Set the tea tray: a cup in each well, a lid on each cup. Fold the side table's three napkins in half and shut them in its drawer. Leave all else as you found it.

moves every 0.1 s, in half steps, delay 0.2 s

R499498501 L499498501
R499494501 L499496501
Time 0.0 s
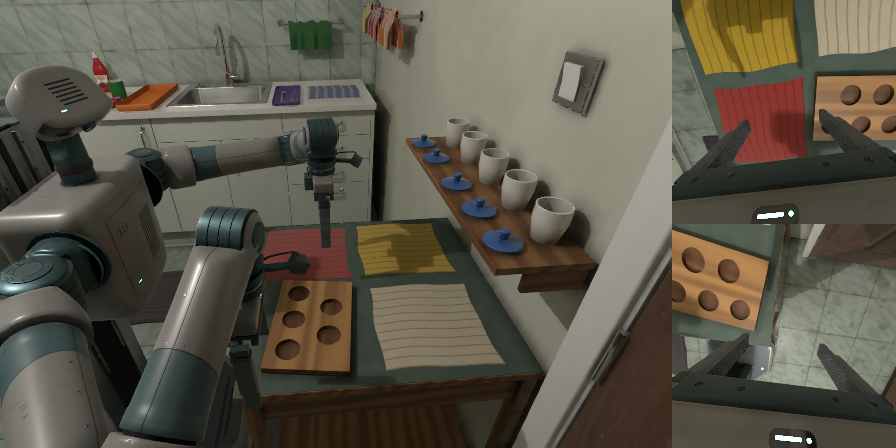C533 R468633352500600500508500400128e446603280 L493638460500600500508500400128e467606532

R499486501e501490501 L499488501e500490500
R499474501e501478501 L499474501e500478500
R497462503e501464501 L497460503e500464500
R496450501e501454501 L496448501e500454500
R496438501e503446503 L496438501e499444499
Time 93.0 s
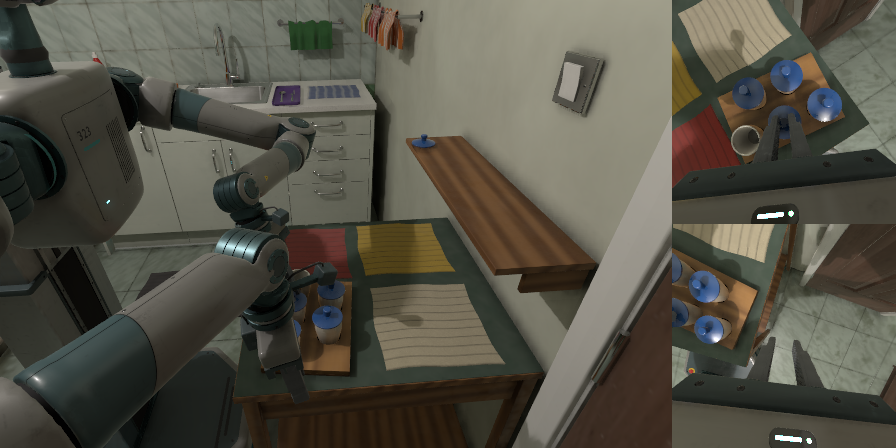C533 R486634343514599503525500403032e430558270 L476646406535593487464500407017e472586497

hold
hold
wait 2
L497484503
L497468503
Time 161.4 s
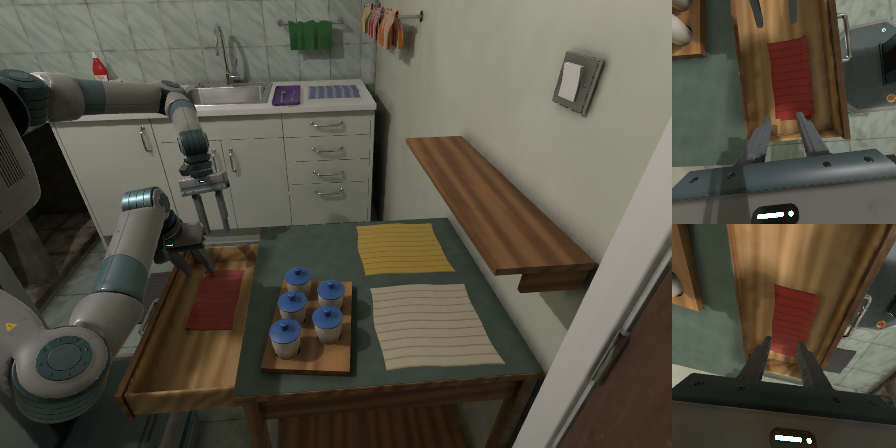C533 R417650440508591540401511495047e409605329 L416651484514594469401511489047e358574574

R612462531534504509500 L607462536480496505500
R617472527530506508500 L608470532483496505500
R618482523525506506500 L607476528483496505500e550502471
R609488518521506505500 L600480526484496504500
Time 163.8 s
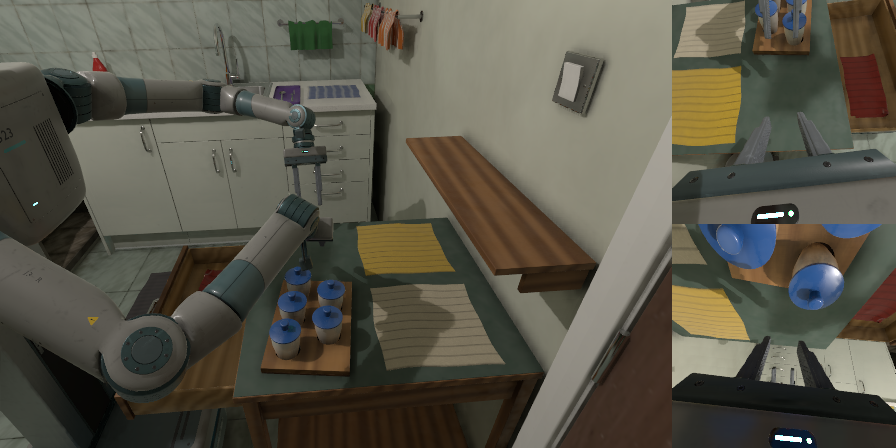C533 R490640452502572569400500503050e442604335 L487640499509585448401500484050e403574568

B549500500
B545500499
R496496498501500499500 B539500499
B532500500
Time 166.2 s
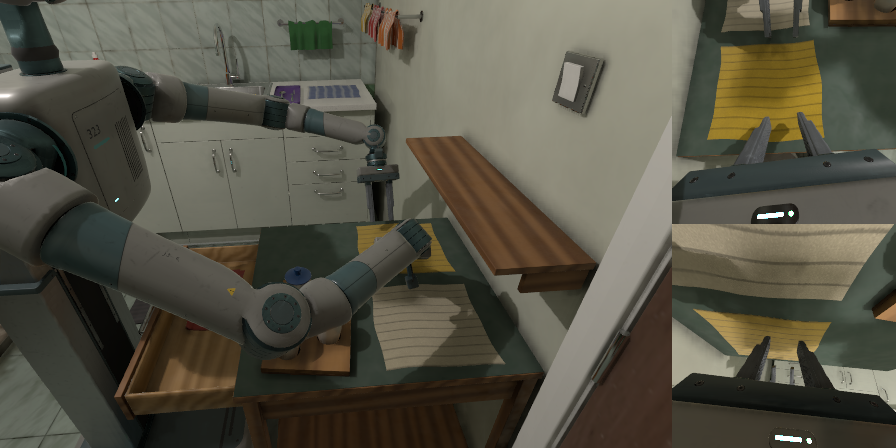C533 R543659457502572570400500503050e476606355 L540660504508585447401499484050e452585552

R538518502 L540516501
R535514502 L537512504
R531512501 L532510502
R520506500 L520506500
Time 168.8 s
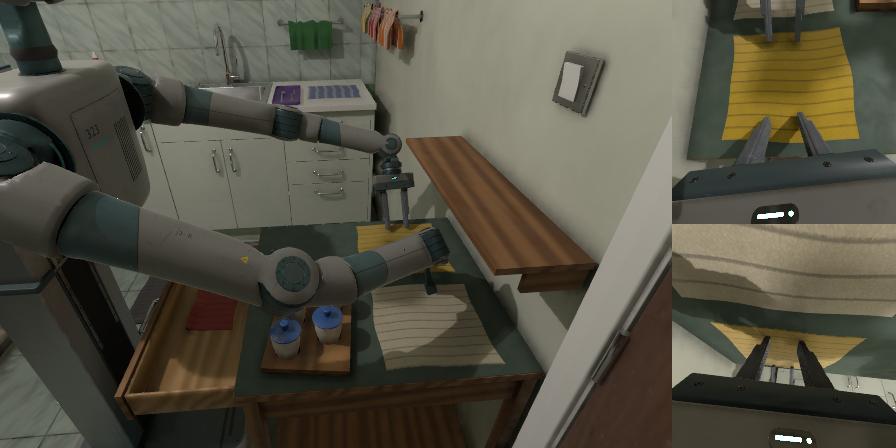C533 R553665460502572570400500503045e478602370 L550666504509585448401500484048e462587537

L496504496500500500503
R496504498500500500509
hold
hold
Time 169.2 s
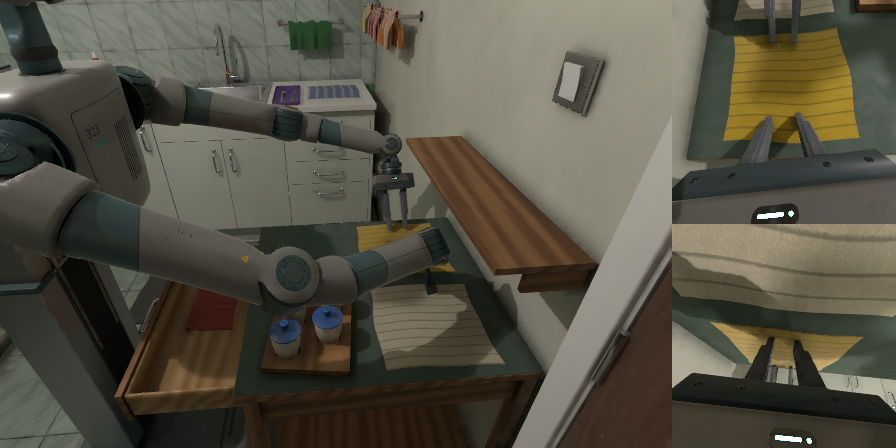C533 R553665460502572570400500503043e478602370 L551666504509585448401500484044e462587537

hold
R496504498499500501492 L496504498500500500490
R497506500 L496504498500500500490
L496504498500500500504
hold
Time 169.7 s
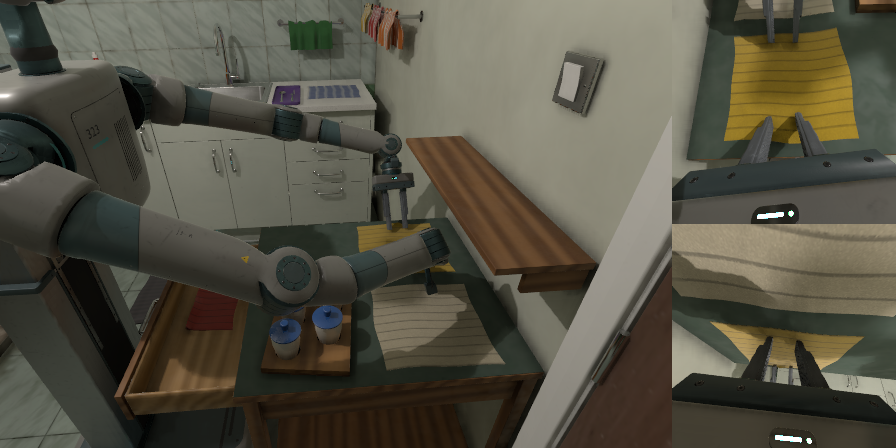C533 R553665460502572570400500503036e479601371 L551666503509585448401500484035e462587537

R496504498499500499495 L494506497501500501492
hold
L494506497501500501492
R496506498
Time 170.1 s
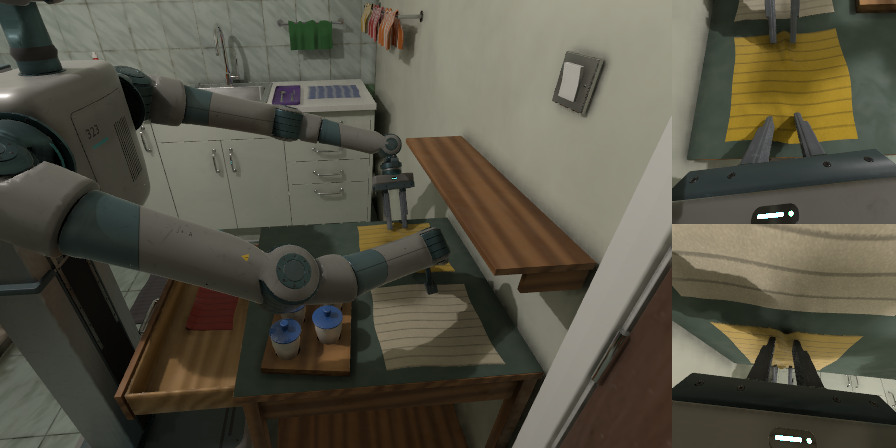C533 R553665460502572570400500503031e479602371 L551666503509585448401500484031e462587537

R496506498500500500494 L496506498500500500494
hold
hold
hold
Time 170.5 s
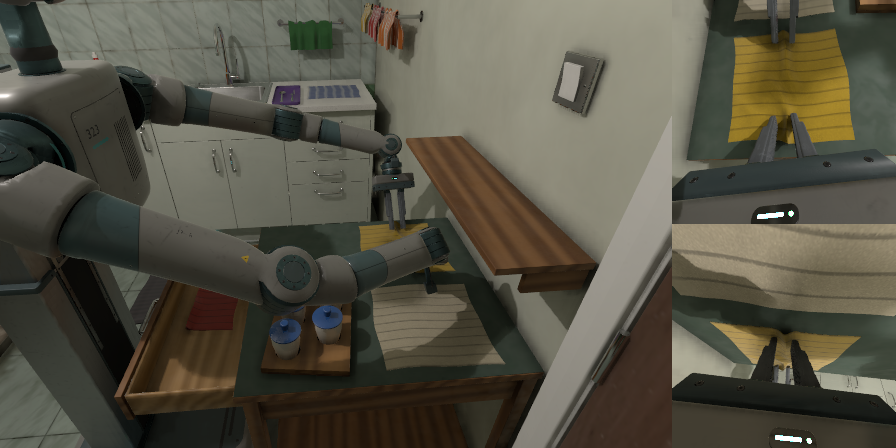C533 R553665460502572570400500503026e478602371 L551666503509585448401501484026e462587537

R499506499499500501494 L496506498501500501493
hold
hold
hold
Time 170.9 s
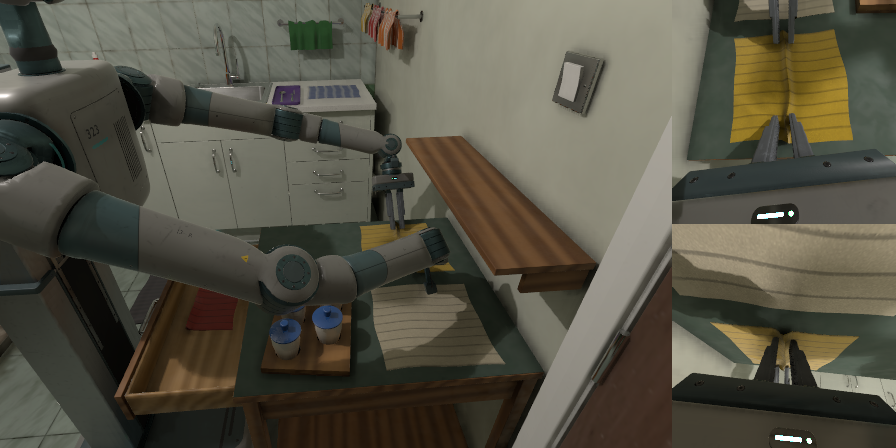C533 R553665460502572570400500503020e479601371 L551666503509585448401500483019e462587537

R497506497499500499493 L494506497501500501494
hold
R496506498
hold
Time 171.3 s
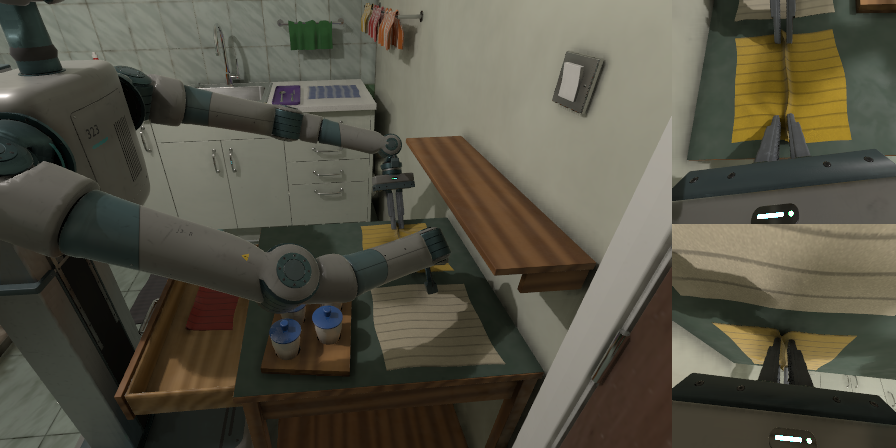C533 R553665460502572570400500503013e479601371 L551666503509585448401500483014e462587537

R496506498500500500496 L493506498500500500495
hold
hold
hold
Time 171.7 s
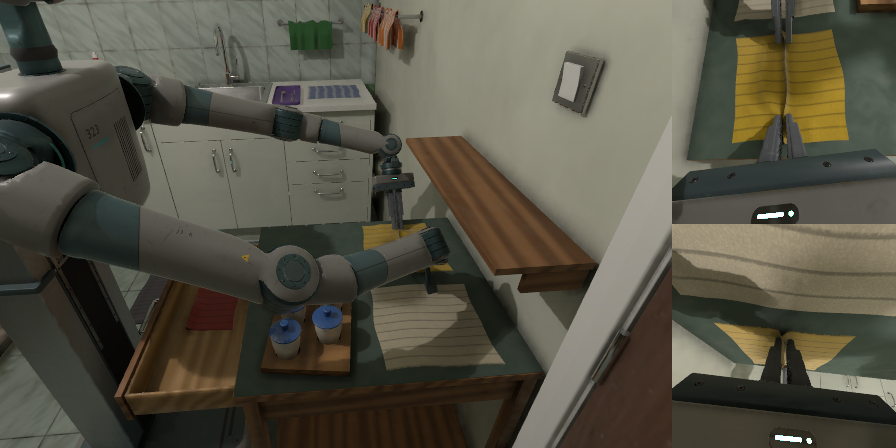C533 R553665460502571570400500503010e479602371 L551666503510585448401501483009e461587537

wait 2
R497502497 L496500498500500503504
R497500497499500501496 L496494498500500503497
R497498497
hold
R497498497499502499505 L496494498500500500505
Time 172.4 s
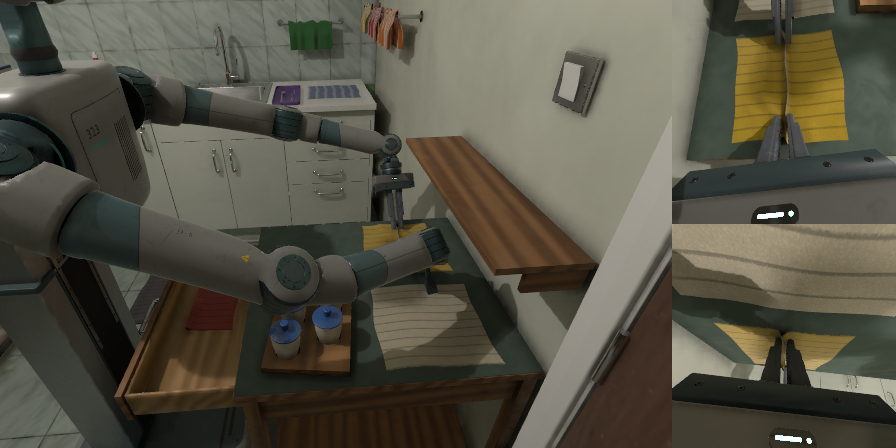C533 R553665460502571570400500503002e479601371 L551666503509585447401500483002e462587537

hold
L496496498
R497498497500500500500
hold
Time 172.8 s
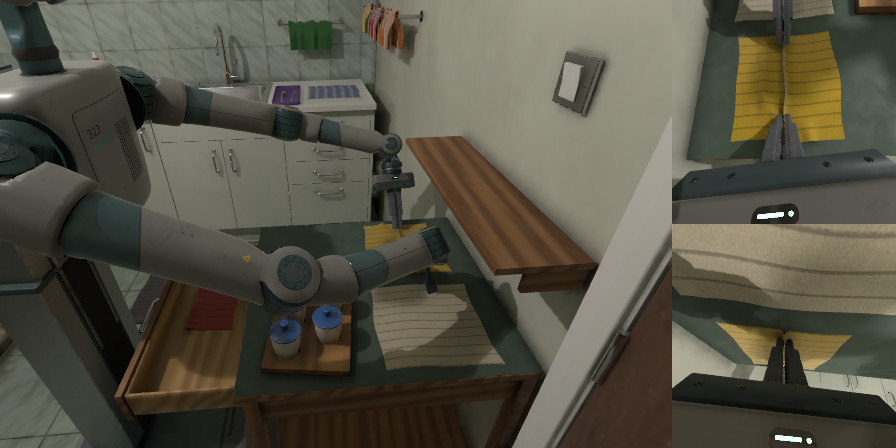C533 R553665460502572569400500503004e479602370 L551665503509585447401500483004e461587537

R496498498500500500495 L497498497501500499495
hold
hold
L496496498
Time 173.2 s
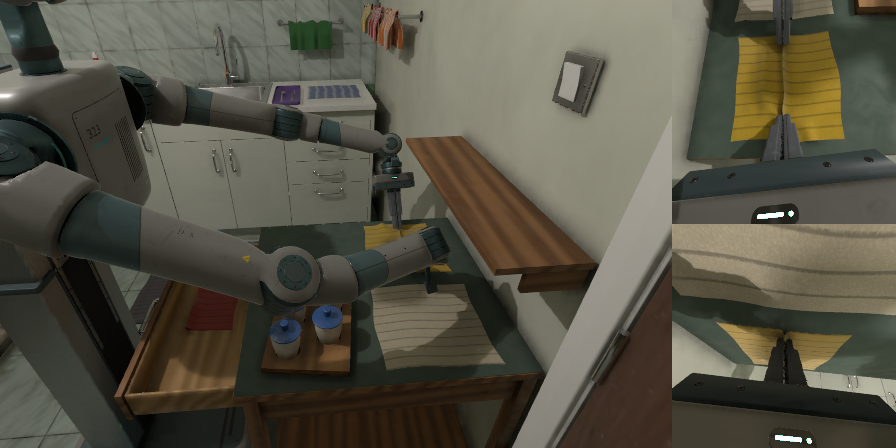C533 R553665460502572569400500503002e479602370 L551666503509585448401500483002e461587538

hold
hold
hold
R497498497
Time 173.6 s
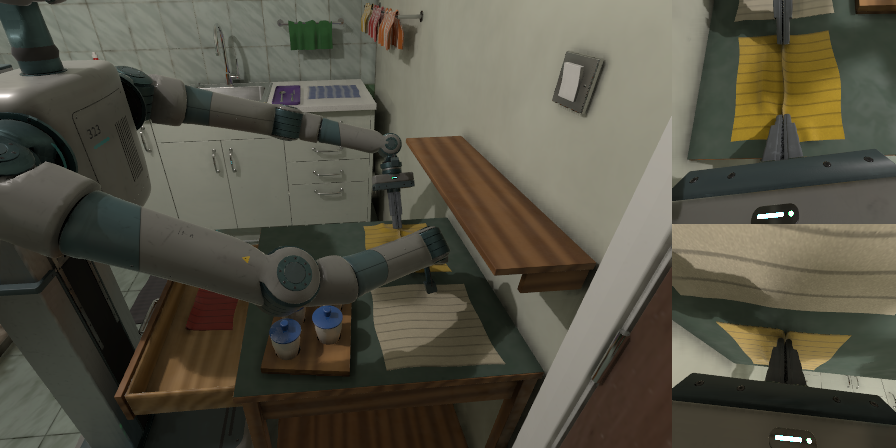C533 R553665460502572569400500503002e479602370 L551665503509585448401500483002e461587538

hold
R494494497 L493494498
R487488495 L487488498
R480480497 L477478497
R473470495 L470470495
R469466496 L466464496
